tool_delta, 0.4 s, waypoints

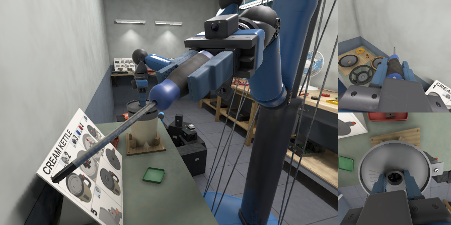R -134 271 868, 0 100 0, -25 0 97, 43. L 15 37 200, -63 31 -71, -75 0 67, 33. Base. Camera 507, 0 35 94, 100 -1 0

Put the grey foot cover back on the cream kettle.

R499498503500500501490 L500500500500500500467 B500500500
